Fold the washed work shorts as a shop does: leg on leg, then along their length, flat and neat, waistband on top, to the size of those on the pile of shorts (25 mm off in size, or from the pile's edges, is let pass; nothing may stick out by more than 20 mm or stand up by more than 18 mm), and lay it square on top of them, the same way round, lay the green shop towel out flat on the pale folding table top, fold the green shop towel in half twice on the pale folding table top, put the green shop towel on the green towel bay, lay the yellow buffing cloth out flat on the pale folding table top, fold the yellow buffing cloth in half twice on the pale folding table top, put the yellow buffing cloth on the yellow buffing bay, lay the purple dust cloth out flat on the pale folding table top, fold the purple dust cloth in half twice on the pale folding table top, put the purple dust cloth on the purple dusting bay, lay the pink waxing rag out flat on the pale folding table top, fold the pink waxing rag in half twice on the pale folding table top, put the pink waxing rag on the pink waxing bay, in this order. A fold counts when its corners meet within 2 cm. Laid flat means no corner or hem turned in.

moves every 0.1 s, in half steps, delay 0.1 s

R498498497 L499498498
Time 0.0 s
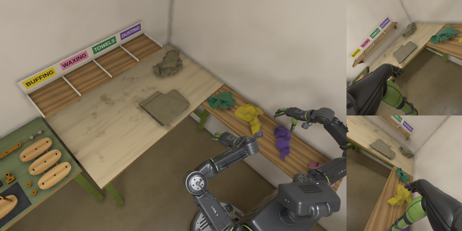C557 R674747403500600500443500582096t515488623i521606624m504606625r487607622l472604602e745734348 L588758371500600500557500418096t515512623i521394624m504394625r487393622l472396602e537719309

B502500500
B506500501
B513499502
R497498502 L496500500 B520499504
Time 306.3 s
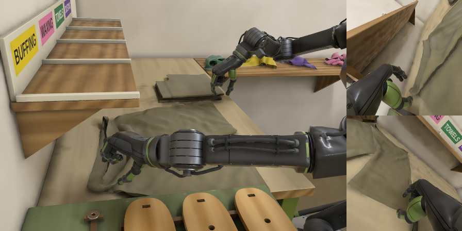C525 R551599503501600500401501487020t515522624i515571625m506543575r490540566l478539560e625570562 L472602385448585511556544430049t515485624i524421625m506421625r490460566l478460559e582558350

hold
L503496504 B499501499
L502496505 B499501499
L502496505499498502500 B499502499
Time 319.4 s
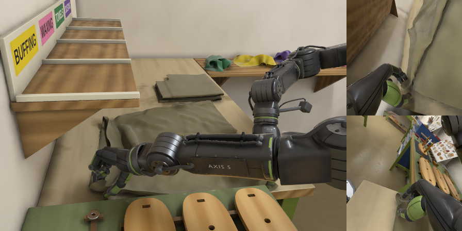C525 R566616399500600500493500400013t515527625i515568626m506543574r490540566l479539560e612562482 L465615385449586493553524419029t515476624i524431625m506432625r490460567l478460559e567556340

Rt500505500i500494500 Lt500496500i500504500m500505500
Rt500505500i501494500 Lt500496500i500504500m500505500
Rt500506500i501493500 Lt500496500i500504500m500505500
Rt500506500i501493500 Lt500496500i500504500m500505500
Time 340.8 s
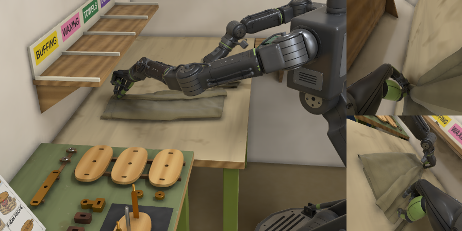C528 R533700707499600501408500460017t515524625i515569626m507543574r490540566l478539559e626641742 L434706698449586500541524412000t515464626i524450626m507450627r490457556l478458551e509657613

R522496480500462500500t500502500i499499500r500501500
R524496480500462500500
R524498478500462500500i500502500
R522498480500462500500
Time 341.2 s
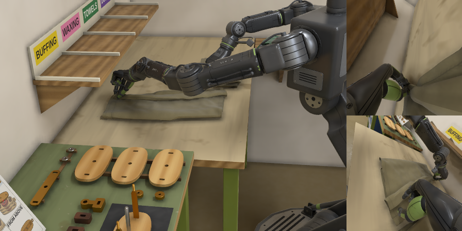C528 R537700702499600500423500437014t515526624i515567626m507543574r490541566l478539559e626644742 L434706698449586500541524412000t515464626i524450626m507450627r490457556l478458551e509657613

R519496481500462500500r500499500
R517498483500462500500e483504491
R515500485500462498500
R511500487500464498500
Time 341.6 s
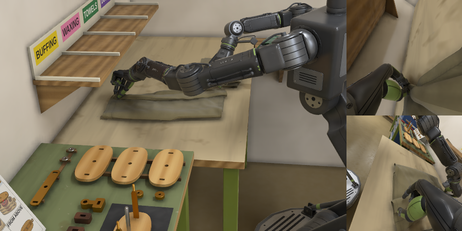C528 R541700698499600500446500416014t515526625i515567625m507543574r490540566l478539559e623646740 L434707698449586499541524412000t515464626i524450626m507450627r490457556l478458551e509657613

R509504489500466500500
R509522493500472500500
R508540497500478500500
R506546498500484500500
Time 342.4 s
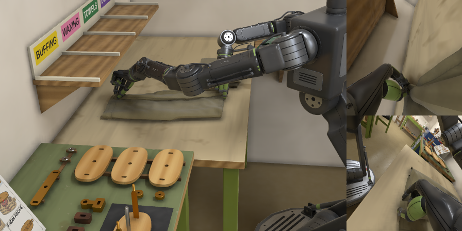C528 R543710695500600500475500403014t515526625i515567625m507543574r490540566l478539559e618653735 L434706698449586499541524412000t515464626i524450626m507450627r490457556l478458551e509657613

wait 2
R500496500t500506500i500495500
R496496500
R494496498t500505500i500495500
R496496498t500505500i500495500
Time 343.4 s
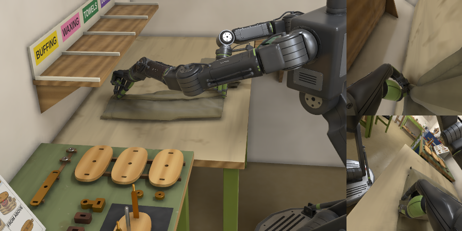C528 R542710695500600500474500403000t515536625i516558626m507543574r490540566l478539559e617653734 L434706698449586499541524412000t515464626i524450626m507450627r490457556l478458551e509657613

Rt499506500i500494500
Rt500507500i501494499
Rt500508499i501493498
hold
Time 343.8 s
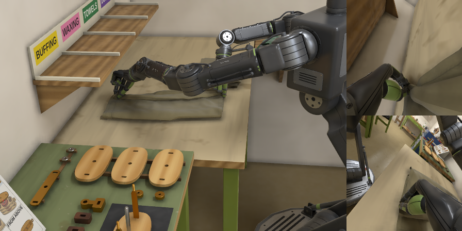C528 R542710695500600500474500403000t515539626i516555626m507543574r490540566l478539559e617653734 L434706698449586500541524412000t515464626i524450626m507450627r490457556l478458551e509657613

Rt500507497
Rt501511496i502488497m500500498r500501498l501500498
Rt501514495i502485495m500500497r500500497
Rm500500497r500500497l501500497
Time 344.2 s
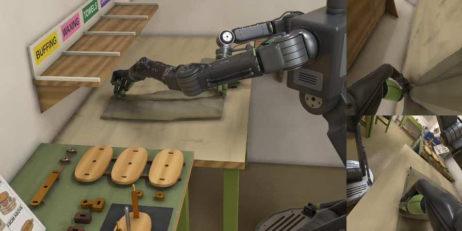C528 R542710695500600500474500403000t515540626i516554626m507543574r490540566l479539559e617653734 L434706698449586499541524412000t515464626i524450626m507450627r490457556l478458551e509657613

Rm500500497r500500497
Rm500500497r500500497l501500498
Rm500500497r500500497l500500498
Rm500500497r500500497l500500498
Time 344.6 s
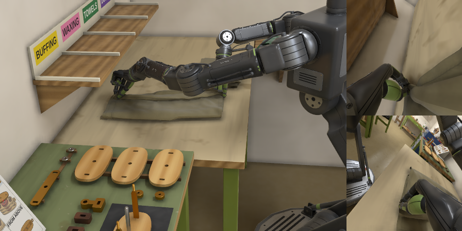C528 R542710695500600500474500403000t515539626i516553626m507543569r490540561l479539555e617653734 L434706698449586499541524412000t515464626i524450626m507450627r490457556l478458551e509657613

Rm500500497l500500498
Rm500500497r500501497l500501498
Rm500500497l500501498
Rm500501498
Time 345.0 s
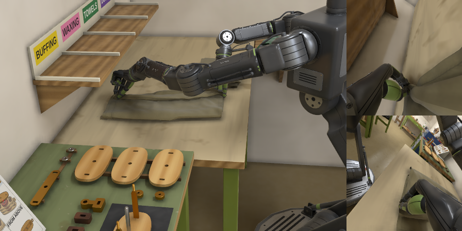C528 R542710695500600500474500403000t515539626i516553626m507543565r490540558l479540553e617653734 L434706698449586499541524412000t515464626i524450626m507450627r490457556l478458551e509657613

Rm500501498r499501499l500501499
Rm500501499l500501499
Rm500501499r500501499
Rr500501499
Rr500502499
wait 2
R504494502498500502500
R506486504496500502500
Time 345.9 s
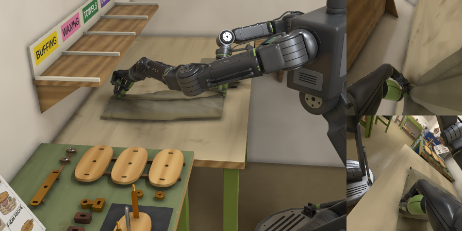C528 R542710695500600500474500403000t515539626i516553626m507545563r490543556l478541551e617653734 L434706698449586500541524412000t515464626i524450626m507450627r490457556l478458551e509657613

R507478509494500502500e506490506
R509470509492500503500
R509468509492500503500i502488496
R511468509492500501500
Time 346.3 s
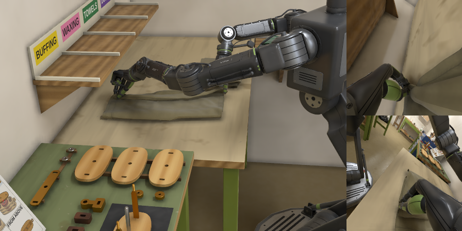C528 R543705697498600495474494403000t515539626i516553626m507545563r490543556l478541551e619651736 L434706698449586499541524412000t515464626i524450626m507450627r490457556l478458551e509657613

R511466511490500501500
R509468511490498501500
R508474507494498502500
R506482504496500502500
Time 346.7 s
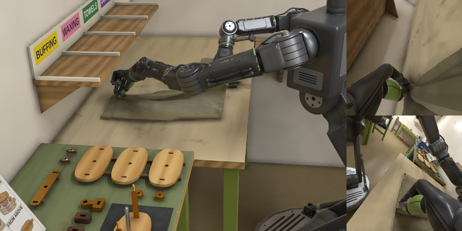C528 R544698699497599488475487404000t515539626i516553626m507545563r490543556l478541551e622650738 L434706698449586500541524412000t515464626i524450626m507450627r490457556l478458551e509657613

hold
R504496500
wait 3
R506494506498500502500
R507490515494500502500
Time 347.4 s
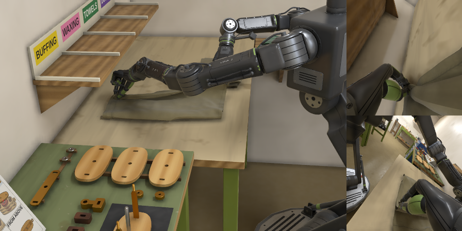C528 R544697699496599487475486404000t515539626i516553626m507545563r490543556l478541551e623650738 L434706698449586499541524412000t515464626i524450626m507450627r490457556l478458551e509657613

R510490525490500503500
R512490531486500503500
R514492531484500503500
R512496531486502505500
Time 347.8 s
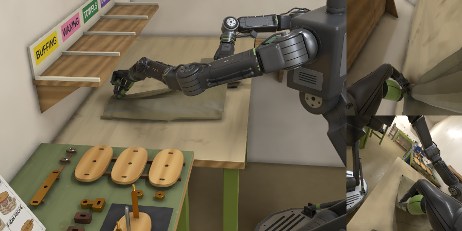C528 R546695703494598480475479405000t515539626i516553626m507545563r490543556l478541551e625652739 L434706698449586499541524412000t515464626i524450626m507450627r490457556l478458551e509657613

R510504529486500505500
R506510527486500503500
R504518522486500503500
R502524520486500503500
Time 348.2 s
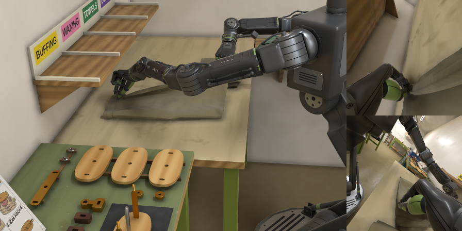C528 R547696709492595469476468408000t515539626i516552626m507545563r490543556l478541551e627655739 L434706698449586500541524412000t515464626i524450626m507450627r490457556l478458551e509657613

R503522514490500503500e489510491
R503516510494500502500
R504508506496500502500
hold
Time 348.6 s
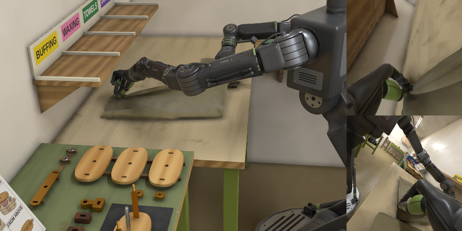C528 R547701713490592461476460411000t515539626i516552626m507545563r490543556l478541551e626658737 L434706698449586499542524412000t515464626i524450626m507450627r490457556l478458551e509657613

hold
hold
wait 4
R502498500
Rt501510496i501493497m500499502r500499502l500500501 L504496500t501489496i500501499m499503496r499500502l500501501
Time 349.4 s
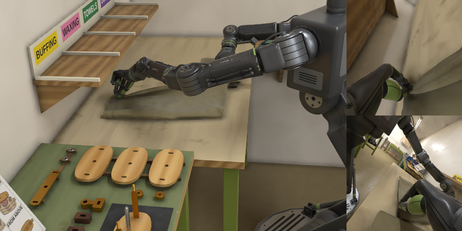C528 R547701713489591460477459412000t515539626i516552626m507545563r490543556l478541551e626658737 L434706698449586499542524412000t515464626i524450626m507450627r490457556l478458551e509657613

R502500502t501499498i500503499m500499506r500496504l501497503 L504496502t500501498i501488501m499491498r500502506l501502503
R502502502t501491499i499512500m500499510r500498508l501497506 Lt500510499i501484500m499484498r500502505l500501505
R502502502t500490499i498515500m500499509r500499505l501499506 L504496504t500513500i500484500m499483500r500502507l500501504
R502502502t500491500i499511500r500500503l500500505 L504498504t500513500i499491499m500489500
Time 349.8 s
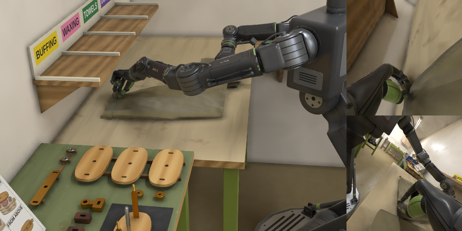C528 R547702713490591460477459412002t515534625i516559626m507544571r490540562l479539556e625658737 L434706698449586499542524412016t515469624i525437626m506438625r490459561l478460555e509657613

R502502502t500496500i500504500r500500502 Lt500509500r500500504l500500502
R500502500t500499500i500499500r500500502
R500502500i500499500r500500502 L504498500l500500502
L504498502t500501500
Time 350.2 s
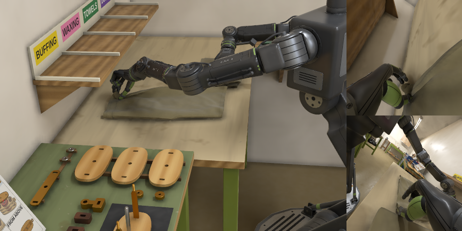C528 R546703714489591460477459412011t515528624i515565626m507543574r490540565l479539559e624659736 L434706699449586499542524412033t515479624i524431625m506431625r490460566l478460557e509657614

Rr500500501
Lt500499500l501501502
Lt500498500
hold
Lt500498500
Lt500498500
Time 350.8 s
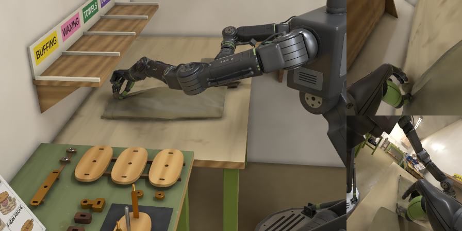C528 R546703714489591460477459412011t515528624i515565626m507543574r490540566l479539559e624659736 L434707699449586499542524412031t515477624i524431625m506431625r490460566l479461560e509657615

R504496500 L504498500
R504492504 L503498510t501498500
R504486506 L504496522
R504480506502502500500 L505494535t501495499i500502499m500503499r500500499l500500499
R505474508506506498500 L507492541t501491498i500505499m500505499r500500497l501500497
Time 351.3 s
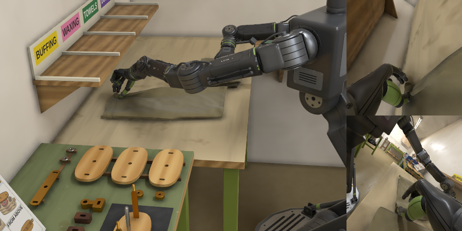C528 R546701715489591461477459412011t515528624i515565626m507543574r490540566l479539559e624658736 L434707702449586499542524412029t515475624i524431625m506431625r490460566l479461560e510657617

R503470508510514497500 L511490545t500501500i500499500m500500501r500501500l501500500
R504468504512520495500 L511486543500498502500t499505501i500498501m500498501r500500501l500500501
R502470496512526495500 L514482529504496504500t499506502i500497501
R501476490510528497500 L515480513506494506500t500502501
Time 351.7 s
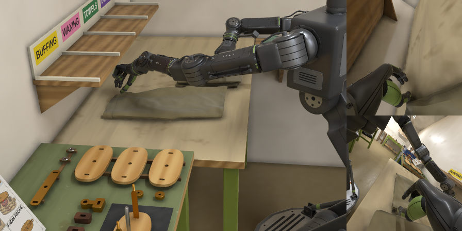C528 R546696716488594469465467412011t515528624i515565626m507543574r490540566l479539559e629655740 L436705712448586499542525413028t515474624i524432625m507432625r490460566l479461559e513655629

R499480484506528496500e531484518 L518480503505492508500
R496482480506528496500 L522480502505492508500e495506486
R496486478508528497500 L526482500508492507500
R498490476506528496500 L528480498508492507500
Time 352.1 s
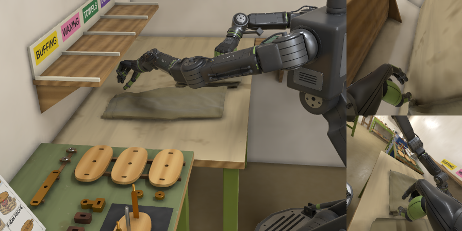C528 R545692713486596478446474420011t515528624i515565626m507543574r490540566l479539559e637651745 L439701713444583500545531416029t515475625i524431625m507431625r490460566l479461560e513656626

R500494476504526498500 L529480492506492504500
R500496474504524498500 L529482486506494500500
R500498472504524496500 L530482476506494498500
R498498468502522496500 L532480468506492498500
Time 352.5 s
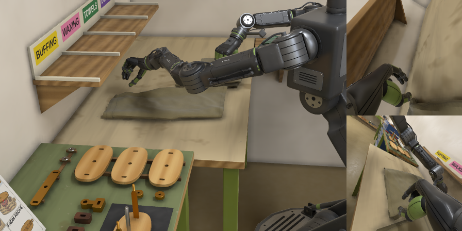C528 R545691708484598485431478431011t515528624i515565626m507543574r490540566l479539559e641648747 L445698711442581501549536421029t515475625i524431625m507431625r490460566l479461560e511659620

R497498464502522496500 L535482461506492498500
R497496464502522498500 L537486457506494498500
R499496464502520498500 L539486457506494496500e492502451
R500498468502518498500e486472499 L537486461504494498500
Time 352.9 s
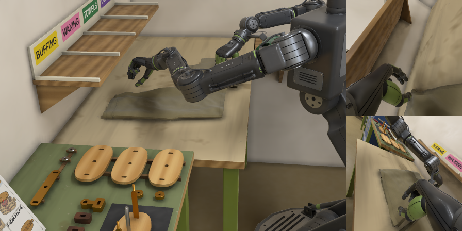C528 R544691701484598489420481443011t515528624i515565626m507543574r490540566l479539559e640643747 L453694703443582502553539425029t515475625i524431625m507431625r490460566l479461560e509661609

R500498474502514498500 L529488466502496498500
R500498480502510498500 L520492473502498498500
R503500490500506498500 L511498485
L504498494500498500500
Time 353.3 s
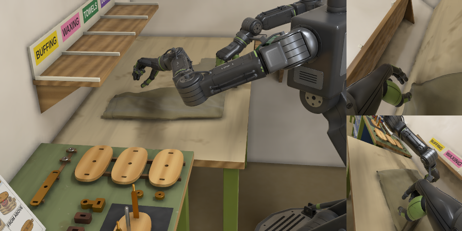C528 R543691696485599492415483450011t515528624i515565626m507543574r490540566l479539559e637639747 L458693696444583503556541428029t515475625i524431625m507431625r490460566l479461560e508660601

hold
R502498500 L504496500
hold
hold
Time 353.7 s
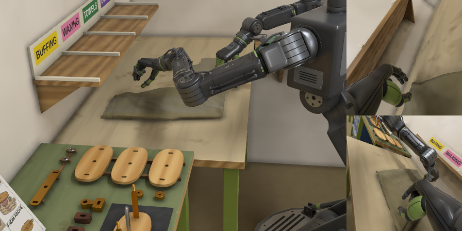C528 R543691696485599492415483451011t515528624i515565626m507543574r490540566l479539559e637639747 L458693696444583502556541428029t515475625i524431625m507431625r490460566l479461560e508660600

Lt500505501i500494502m499504497
L502498500t500515502i497485502m499517484
Lt500528500i496474500m499523468
Lt500530498i495474498m500518459
Lt500521497i494480497m501508468
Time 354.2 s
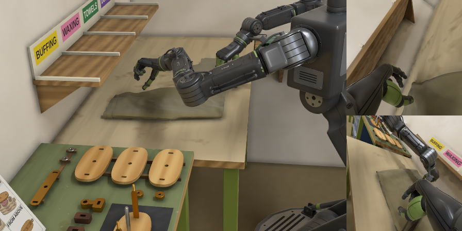C528 R543691696485599492415483450011t515528624i515565626m507543574r490540566l479539559e637639747 L458693696444583502557541428043t515490626i521415627m505449608r490460566l479461560e508660600

Lt500511497i495490497m501502486
Lt500504499m500501494
Lm500500497
Li500497499
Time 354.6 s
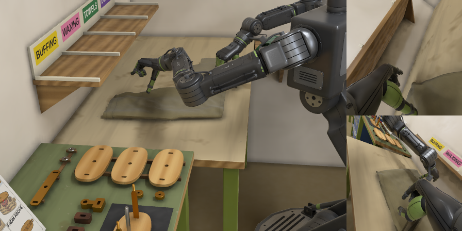C528 R543691696485599492415483450011t515528624i515565626m507543574r490540566l479539559e637639747 L458693696444583502556541428070t515512623i515397625m506457576r490460566l479461560e508660600

hold
R502498496t500498500i499503500 L504496496500502500500t500492501i500509501
R503498490502496500500 L507496483500504498500t500489501i500512501
R501500482502492498500t500498500i500502500 L512494469502506496500t500485501i500512501
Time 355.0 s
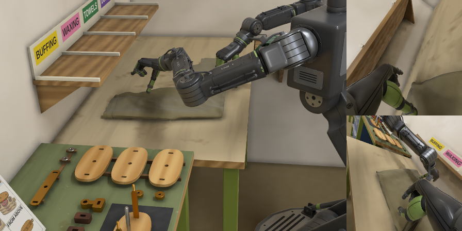C528 R543691696485599492415483450012t515527624i515566626m507543574r490540566l479539559e637639747 L458693695444583503556540428063t515507624i515402626m506457575r490460566l479461560e508660600

R498500474502488498500 L515488455503508492500t500488500i500506499
R494500467502486498500 L518484445503510490500t500488500i500508499
R495498460502484496500 L521484435503512490500t500487500i500510500
R495500456502482496500 L525488430503514488500t500488500i500511500
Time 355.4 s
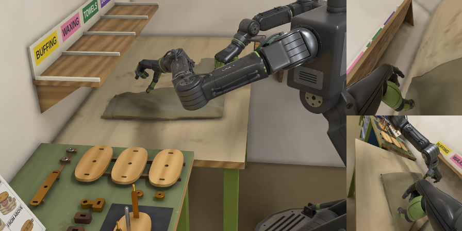C528 R542692690488599492420486442014t515526624i515567626m507543574r490540566l479539559e633639746 L462691685449586508553539425041t515491624i515414625m506457575r490460566l479461560e508658588

R493502455504482496500 L523488430503514488500t500490500i500512500
R495502456504482496500 L521488429503514488500t500491500i500512500
R496502454502482496500 L521488429503514488500t500492500i500506500
R496502454502482496500e458498477 L523486430503514488500t500498500i500506500
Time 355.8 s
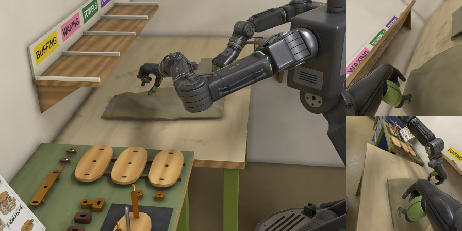C528 R541692680492599494428490431014t515526624i515568626m507543574r490540566l479539559e625639742 L466689670458589515548536420021t515478625i515428626m506457574r490460566l479461560e510650570

R496502452502482496500 L525486432503514488500t500497500
R494502447504480496500 L525486432503512486500t500498499i500506499m500500499
R489504437504480498500 L526486428501512486500t500499500i500501500m500499500
R485510431504480498500 L526490422499514486500t500499500
